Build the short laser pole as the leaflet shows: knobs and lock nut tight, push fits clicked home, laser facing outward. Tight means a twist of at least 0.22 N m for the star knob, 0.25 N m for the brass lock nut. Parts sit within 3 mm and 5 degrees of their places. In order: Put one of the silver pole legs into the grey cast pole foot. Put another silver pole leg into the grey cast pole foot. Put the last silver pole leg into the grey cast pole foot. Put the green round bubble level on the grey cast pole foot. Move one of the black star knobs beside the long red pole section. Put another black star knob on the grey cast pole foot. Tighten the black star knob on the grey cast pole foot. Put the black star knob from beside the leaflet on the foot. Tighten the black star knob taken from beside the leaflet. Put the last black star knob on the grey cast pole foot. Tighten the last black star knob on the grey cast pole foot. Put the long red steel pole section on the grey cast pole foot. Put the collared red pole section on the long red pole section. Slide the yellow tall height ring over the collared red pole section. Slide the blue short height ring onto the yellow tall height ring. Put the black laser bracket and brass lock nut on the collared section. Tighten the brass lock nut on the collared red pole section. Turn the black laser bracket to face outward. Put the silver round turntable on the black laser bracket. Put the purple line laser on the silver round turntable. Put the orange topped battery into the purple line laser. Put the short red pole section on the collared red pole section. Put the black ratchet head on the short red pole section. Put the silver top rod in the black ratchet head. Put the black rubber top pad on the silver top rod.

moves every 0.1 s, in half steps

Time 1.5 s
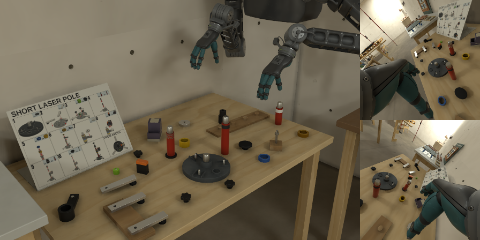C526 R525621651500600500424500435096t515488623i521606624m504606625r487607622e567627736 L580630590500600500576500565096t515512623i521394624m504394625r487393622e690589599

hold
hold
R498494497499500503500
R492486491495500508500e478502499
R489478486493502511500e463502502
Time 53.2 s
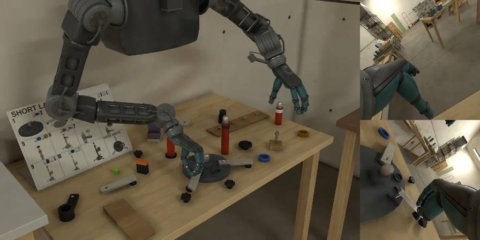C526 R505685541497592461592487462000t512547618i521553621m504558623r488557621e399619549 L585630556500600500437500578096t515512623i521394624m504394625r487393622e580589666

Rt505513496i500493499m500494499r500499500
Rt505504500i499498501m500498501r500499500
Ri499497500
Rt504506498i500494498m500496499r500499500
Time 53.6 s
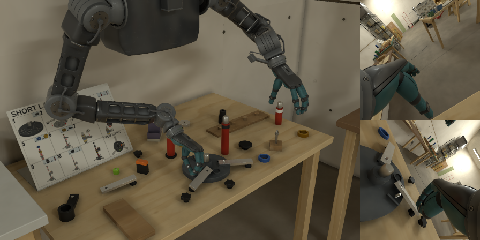C526 R505685541497592461592487462000t513547620i521553623m504555623r488556621e399619549 L585630556500600500437500578096t515512623i521394624m504394625r487393622e580589666

Rt504507498i500493498m500496499
Rt504508497
Ri499493498m500497499r500499500
Rt502494505i500500502m500498502r499497501
hold
Rt502497503i500498501m500497501r500496500
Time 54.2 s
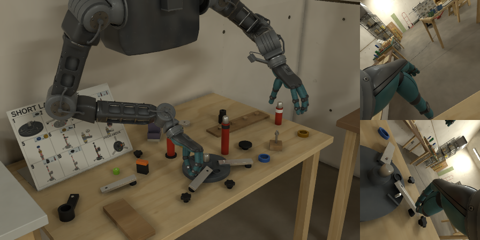C526 R505685541497592461592487462000t514541624i521554626m504553625r487553622e399619549 L585630556500600500437500578096t515512623i521394624m504394625r487393622e580589666

R502500499503500501500t501488501i500508500m500510500r500509500
R504500500508502502500t500477500i501521500m500517500r500519500
R508500497513504506500t500476500i500523500m500522500r500524500
R513500499520504509500i500517500m500516500
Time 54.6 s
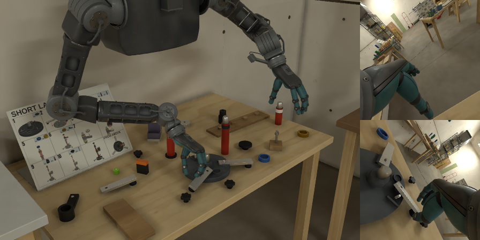C526 R506685541493594468591493459039t515519625i522574626m504572625r487574622e400619549 L585630556500600500437500578096t515512623i521394624m504394625r487393622e580589666

R516500499527504509500r500509500
R518500498527506509500m500504500r500503500
R517500497527506509500
R517500497527506509500
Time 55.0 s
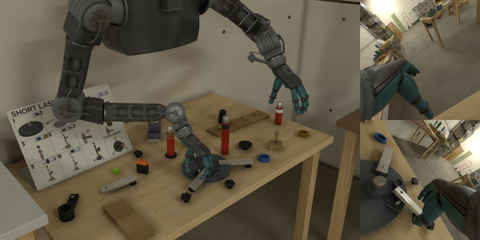C526 R510686541485598488589508456048t515515625i521578626m504578625r487579622e405621549 L585630556500600500437500578096t515512623i521394624m504394625r487393622e580589666

R517500497528506511500
R517500497526506512500
R515500498526506512500
R516502499526506512500e534510486
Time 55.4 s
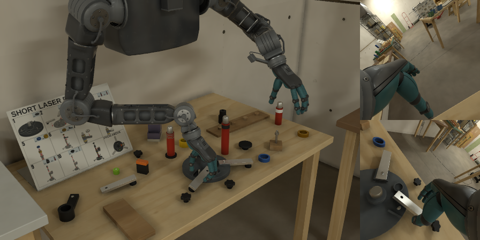C526 R513686542476597509586525455048t515515625i521578626m504578625r487579622e411624548 L585630556500600500437500578096t515512623i521394624m504394625r487393622e580589666

R516502499526506512500e536510471
R517502497526506512500e536510459
R516502495525506510500e533508458
R512500497520504509500e525506465
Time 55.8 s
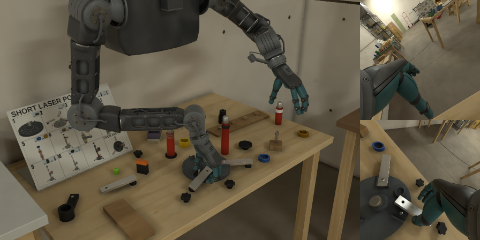C526 R516686542469591528581540458048t515515625i521578626m504578625r487579622e419626541 L585630556500600500437500578096t515512623i521394624m504394625r487393622e580589666

R506500499513502506500e517502475
hold
hold
hold
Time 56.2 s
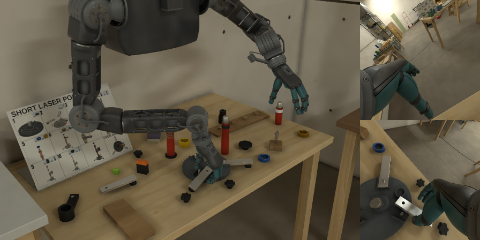C526 R517686542468589531580543459048t515515625i521578626m504578625r487579622e422626537 L585630556500600500437500578096t515512623i521394624m504394625r487393622e580589666

R500502500
R500504500
R498508504
R496510505
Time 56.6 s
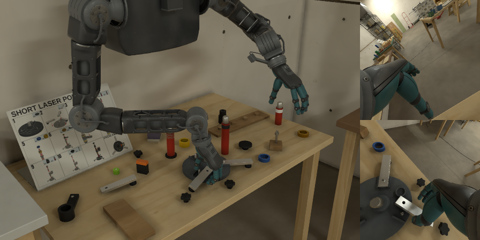C526 R516687543468589531580543459048t515515625i521578626m504578625r487579622e421626538 L585630556500600500437500578096t515512623i521394624m504394625r487393622e580589666

R498510504500502500500
R497510502
R497510502
R495510503
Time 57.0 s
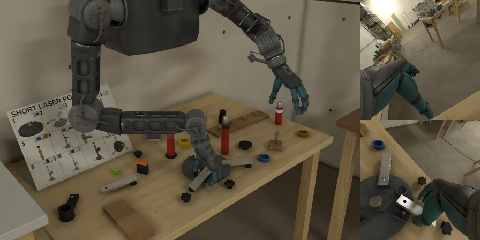C526 R516689543468589532580543458048t515515625i521578626m504578625r487579622e421626538 L585630556500600500437500578096t515512623i521394624m504394625r487393622e580589666

R495510503
R496510505
R498510504
R498510504
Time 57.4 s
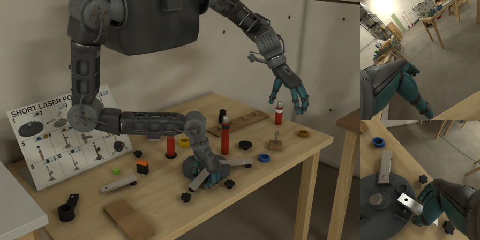C526 R515691544468589532580543458048t515515625i521578626m504578625r487579622e420626539 L585630556500600500437500578096t515512623i521394624m504394625r487393622e580589666

R497510502
hold
hold
hold
R498500501503500501500t500506500i500494500m500495500r500495500
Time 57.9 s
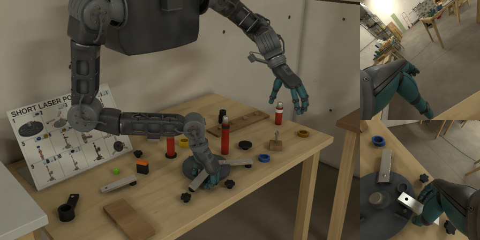C526 R514692544468589532580543458048t515515625i521578626m504578625r487579622e420626539 L585630556500600500437500578096t515512623i521394624m504394625r487393622e580589666

R498502501504500502500
R497502499t500506500i500494500m500495500r500495500
Rt500505500i500494500m500495500r500495500
Rt500505500i500494500m500495500r500495500
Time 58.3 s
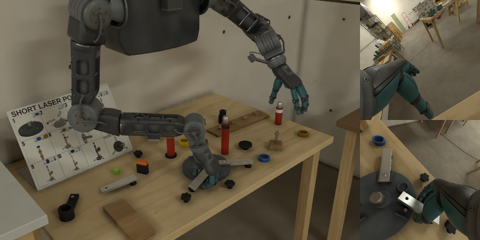C526 R514693544467588533579545459034t515522625i521571626m504572625r487573622e420626539 L585630556500600500437500578096t515512623i521394624m504394625r487393622e580589666

Rt500505500i500493500m500495500r500495500
Rt500505500i500493500m500495500r500495500
Rt500505500i500499500m500495500r500495500
Rt500500499m500495500r500495500
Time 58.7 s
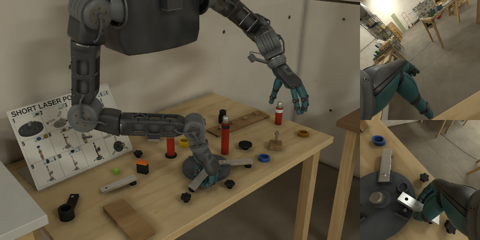C526 R514693544467588533579545459025t515526625i522566626m504566626r487566622e420626539 L585630556500600500437500578096t515512623i521394624m504394625r487393622e580589666

Rt500505498i499493498m500499499r500492500
Rt501513496i499488497m500498498r500494500
Rt502522494i499486496m500496498r500497499
Rt502524493i500486496m500495498r501496499
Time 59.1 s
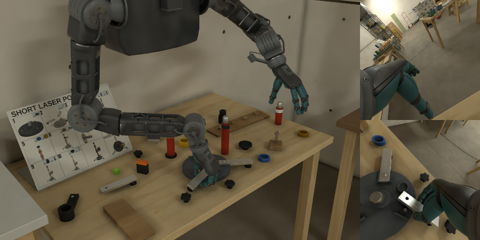C526 R514693544467588533579545459023t515526624i521564626m504564624r487562623e420626539 L585630556500600500437500578096t515512623i521394624m504394625r487393622e580589666

hold
hold
R500492500t501522494r500496498
R500486500r500495498
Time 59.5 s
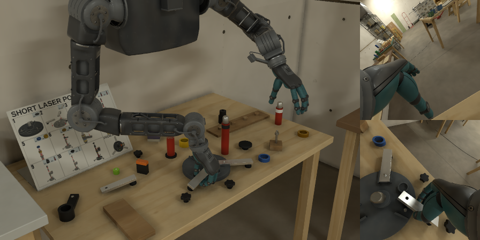C526 R514692544467589533579545459023t516527625i522565626m504564624r487562622e420626539 L585630556500600500437500578096t515512623i521394624m504394625r487393622e580589666

R499478498499498498500
R497472499500498496500
R493472500495498489500
R489478502492496484500
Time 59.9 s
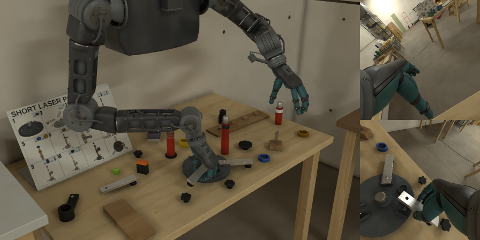C526 R513686544472591530583539459023t516527625i522565626m504564624r487562622e416625538 L586630556500600500437500578096t515512623i521394624m504394625r487393622e580589666

R487484501490494480500
R487488501490494480500t500522493m501496499r501496498
R487492501490494480500
R487496501490496480500
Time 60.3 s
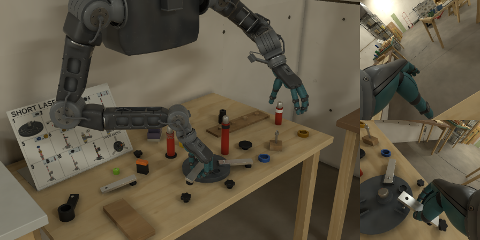C526 R511684544485596522589523461023t516527625i522564626m504564625r488562622e407622538 L585630556500600500437500578096t515512623i521394624m504394625r487393622e580589666

R487502501490496480500
R487504501490494480500
R486506500490494480500
R487506498490496480500
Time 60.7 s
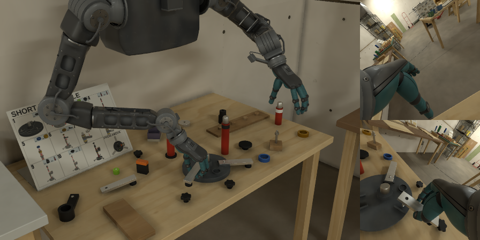C526 R508685544499599515593506463023t515527625i522564626m504564625r488563622e398619538 L585630556500600500437500578096t515512623i521394624m504394625r487393622e580589666

R491506501490496485500
R495504503494496490500
R498502501
hold
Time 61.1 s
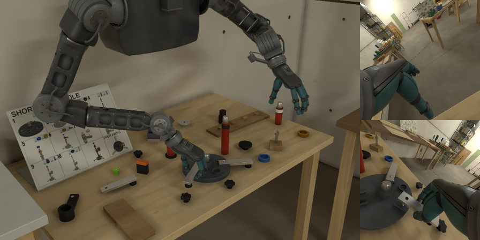C526 R507686544505599511594499465023t515527625i522564626m504564625r488562622e394617539 L585630556500600500437500578096t515512623i521394624m504394625r487393622e580589666

hold
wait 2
R500502500
R502506499498502501500
R502508499496502500500
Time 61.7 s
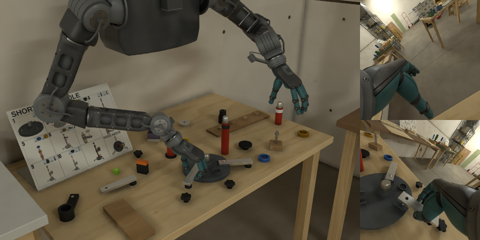C526 R508687544505599510593499464023t515527625i522564626m504564625r488562622e394617539 L585630556500600500437500578096t515512623i521394624m504394625r487393622e580589666

R500508500
R500506500498500501500
R499506498
R500506500
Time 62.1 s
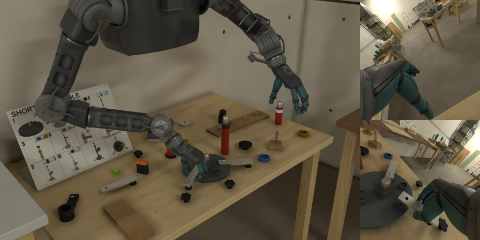C526 R507689544505600509593499464023t515527625i522564626m504564625r488562622e395617540 L585630556500600500437500578096t515512623i521394624m504394625r487393622e580589666

R500506500
R500506500
R502504499
R500502500t499522494r500496498
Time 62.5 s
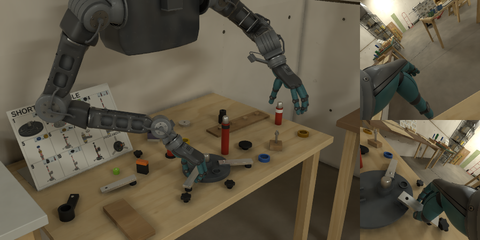C526 R508690544505599509593499464023t515526625i522564626m504564625r488563622e395617540 L585630556500600500437500578096t515512623i521394624m504394625r487393622e580589666

hold
hold
hold
hold
R500502500498500501500
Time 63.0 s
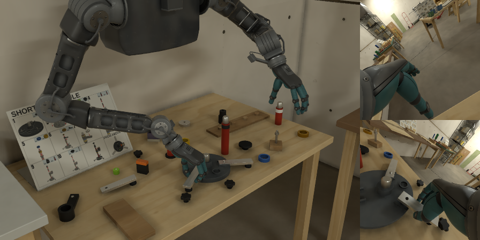C526 R507690544505599509593499464023t515526625i522564626m504564625r487563622e395617540 L585630556500600500437500578096t515512623i521394624m504394625r487393622e580589666

R500504500495502503500
R501504502493502504500
R501504502
R500506500
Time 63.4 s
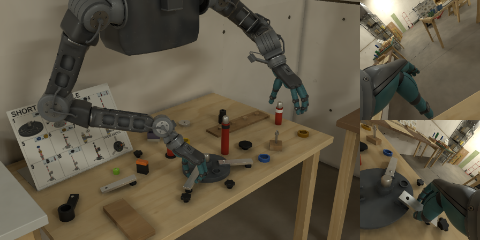C526 R508691544503600506593499463023t515526625i522564626m504564625r487563622e396618543 L585630556500600500437500578096t515512623i521394624m504394625r487393622e580589666

R500508500498500501500
R500510500t500522493i498487496r501497499
R500498500500500500500
hold
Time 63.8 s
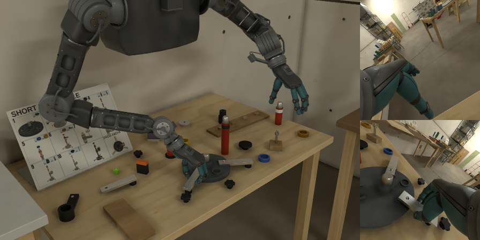C526 R508692544503600505593499463023t515527625i521564626m504564625r488563621e396618543 L586630556500600500437500578096t515512623i521394624m504394625r487393622e580589666

hold
R499500498
R499500498
hold
R499500498498500501500
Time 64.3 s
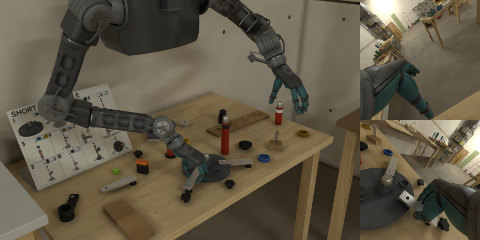C526 R508691544503600505593499463023t515527625i521565626m504564625r488563621e396618543 L585630556500600500437500578096t515512623i521394624m504394625r487393622e580589666

R498498501496500500500
R498496501494500501500
R498496501493500504500
R501496502492500505500
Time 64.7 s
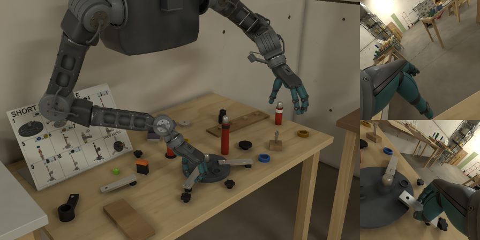C526 R508691544501600501593499463023t515527625i521565626m504564625r488563621e397618545 L585630556500600500437500578096t515512623i521394624m504394625r487393622e580589666

R501496502490500504500
R499498503492500503500
R498502501495500503500
R500506500
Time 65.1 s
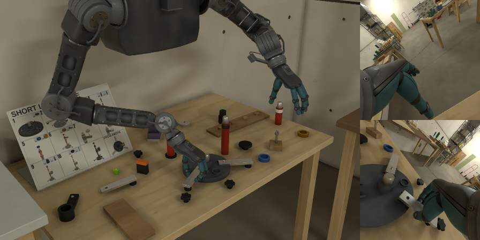C526 R508691544499600496593500463023t515527625i520565626m504564625r488563621e398618547 L585630556500600500437500578096t515512623i521394624m504394625r487393622e580589666

R500508500
R500506500
R500506500
R500506500
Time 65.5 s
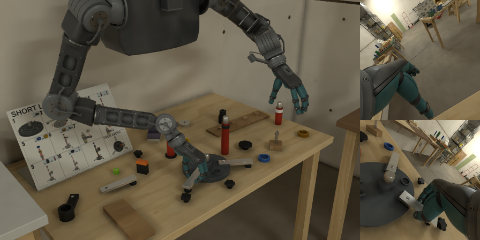C526 R508692544498600496593500463023t515527625i520565626m504564625r488563621e398619548 L585630556500600500437500578096t515512623i521394624m504394625r487393622e580589666

R500506500
R500506500
R500506500
hold
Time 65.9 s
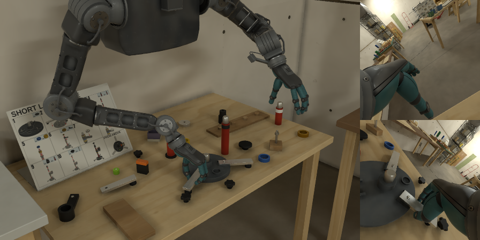C526 R508694544498600496593500463023t515527625i520565626m504564625r488563621e399619548 L585630556500600500437500578096t515512623i521394624m504394625r487393622e580589666

hold
R500500500
Ri500487496m500495497r500498499
hold
hold
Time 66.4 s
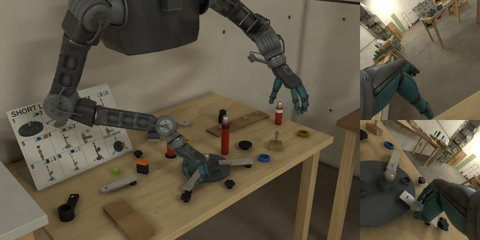C526 R508694544498600496593500463023t515527625i521565626m504564624r488563621e399619548 L585630556500600500437500578096t515512623i521394624m504394625r487393622e580589666

hold
R500502500
hold
R498504501
R500500500
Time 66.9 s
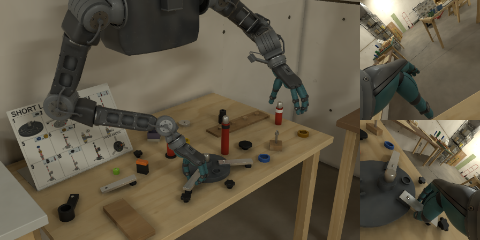C526 R508694544499600496593500463023t515527625i521565626m504564624r488563621e399619548 L585630556500600500437500578096t515512623i521394624m504394625r487393622e580589666

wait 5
Rt500511497i500493498m500497499r500499500
Rt501500500i500499500m500499500r500499500
Rt500498500i500502500m500502500r500502500
Rt500496500i500504500m500504500r500504500
Rt500491499i500512499m500512500r500510500
Rt500489499i500514499m500512500r500512500
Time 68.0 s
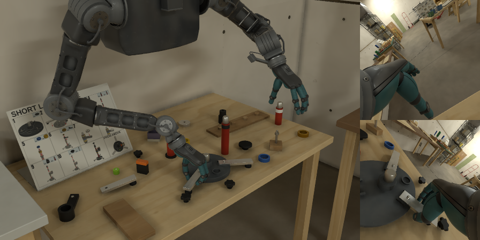C526 R508694544498600496593500463034t515521625i521570626m504570624r488568621e399619548 L585630556500600500437500578096t515512623i521394624m504394625r487393622e580589666

Rt500493500i500509500m500508501r500510500
Rt500498500i500502500
hold
Rr500501500
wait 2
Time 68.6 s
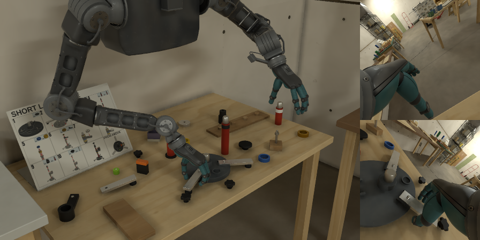C526 R508694544498600496593500463048t515515624i521578626m504578625r488578621e399619548 L585630556500600500437500578096t515512623i521394624m504394625r487393622e580589666

R497474499502500499500
R491448494503498498500
R481432477506496499500
R469426458506496499500
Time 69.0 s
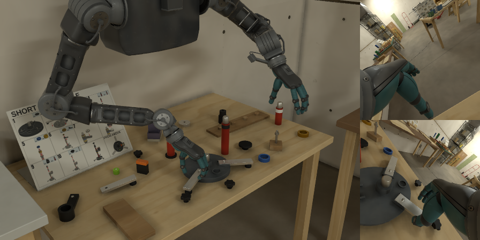C526 R506684542500600498593500464048t515515624i521578626m504578625r488578621e394617544 L585630556500600500437500578096t515512623i521394624m504394625r487393622e580589666

R456438438503494498500
R449456426502492499500
R446470421500492500500
R445476419500492500500
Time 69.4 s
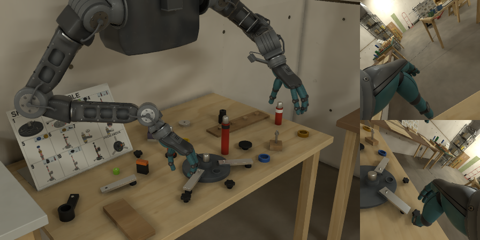C526 R495674527501600500595499469048t515515624i521578626m504578625r488579621e383608528 L585630556500600500437500578096t515512623i521394624m504394625r487393622e580589666

R442480418501492502500
R441482417501492502500
R442488414500492500500e465412413
R440496415500492500500e473406418
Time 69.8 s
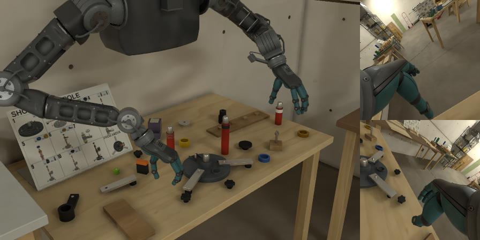C526 R483670509500600500597500476048t515515624i521578626m504578625r488579621e373591510 L585630556500600500437500578096t515512623i521394624m504394625r487393622e580589666

R441500417500492500500
R440502419500494500500
R440504419500494500500
R442506423500492500500
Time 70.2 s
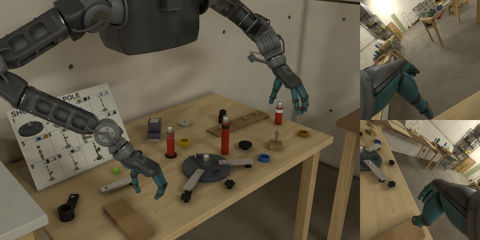C526 R470670491500600500598500481048t515515624i521578626m504578625r488579621e370572496 L585630556500600500437500578096t515512623i521394624m504394625r487393622e580589666

R454502437
R466500457498498501500
R483500480
hold
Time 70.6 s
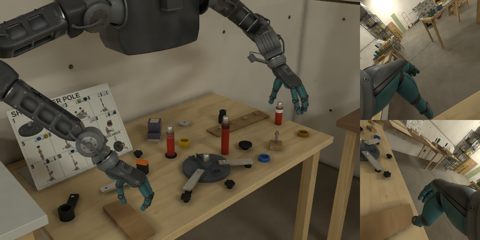C526 R462670481500600499599500483048t515515624i521578626m504578625r488579621e371562490 L585630556500600500437500578096t515512623i521394624m504394625r487393622e580589666

hold
R500502500
hold
R500500500
B500499500
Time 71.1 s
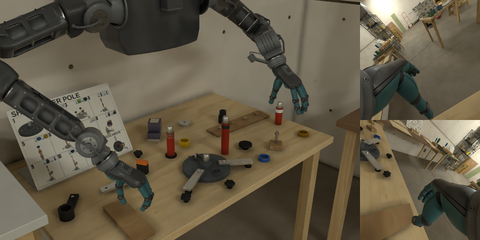C526 R462670481500600499599500483048t515515624i521578626m504578625r488579621e371562490 L585630556500600500437500578096t515512623i521394624m504394625r487393622e580589666

B500490500
B500475500
B501463500
B501460501
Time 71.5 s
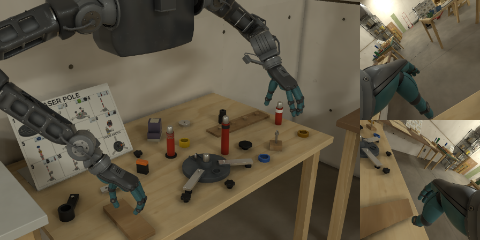C526 R455670475500600499599500483048t515515624i521578626m504578625r488579621e364562484 L578630550500600500437500578096t515512623i521394624m504394625r487393622e573589660

B501467501
R503502505502498499500 B501483500
hold
R508500505500500500500
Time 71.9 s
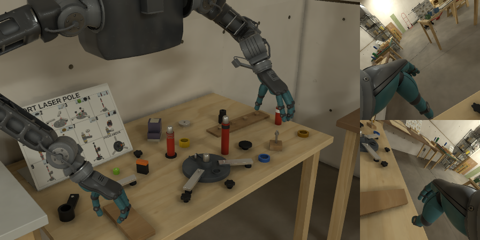C526 R448670468500600500599500484048t515515624i521578626m504578625r488579621e358562478 L571630543500600500437500578096t515512623i521394624m504394625r487393622e565589654

hold
hold
R499500498
hold
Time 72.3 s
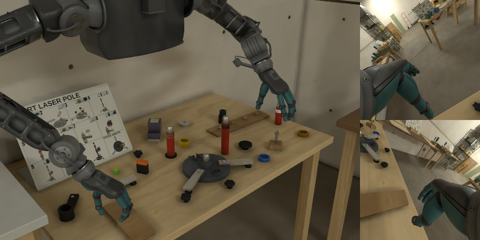C526 R449670469500600500599500484048t515515624i521578626m504578625r488579621e358562478 L572630544500600500437500578096t515512623i521394624m504394625r487393622e566589654

hold
hold
L485518491500502500500t500497501i500503501m500504500r500504500
L468536482500504500500t500489501i500512501m500512500r500512500
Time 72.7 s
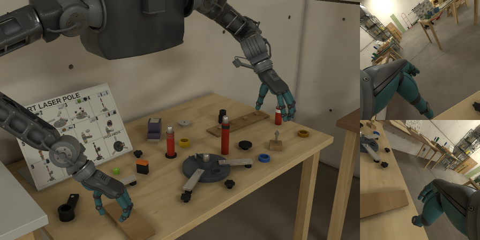C526 R449670469500600500599500484048t515515624i521578626m504578625r488579621e358562478 L571632544500600500438500578096t515511623i521395624m504395625r487394622e565590654

L448554473500504500500t500488501m500512500r500512500
L436564469500506500500t500488500i500511500m500512500r500512500
L425562474500508500500t500489500i500511500m500512500r500512500
L418552482500508500500t500488500i500512500m500512500r500512500
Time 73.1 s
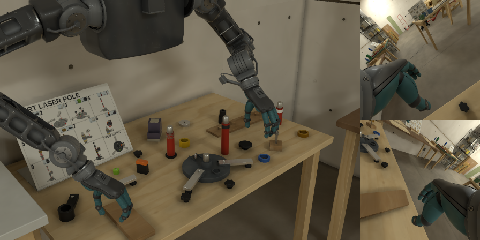C526 R449670469500600500599500484048t515515624i521578626m504578625r488579621e358562478 L557644538500600500441500581070t515496624i521411626m504411625r488411622e558602648

L410540492500508500500t500489500i500511500m500511500r500510500
L403532499500508500500t500489500i500504500m500502500r500504500
L398524502498508501500t500498500i500503500m500503500r500503500
L396520503498508501500t500494499i500506499m500504499
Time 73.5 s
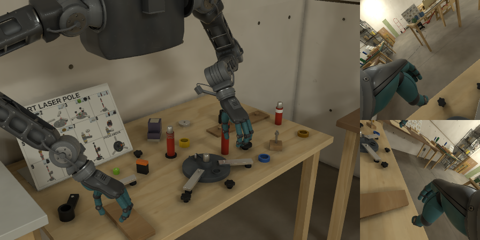C526 R449670469500600500599500484048t515515624i521578626m504578625r488579621e358562478 L537652537500600500446500584049t515484625i521421626m504419625r488420622e546610646

L397518505500508500500t501481496i500514498m500509498
L397520505500508500500t500501500i500499500m500501500e450522491
L396518503500508500500m500497501
L398516502501508502500m500496501
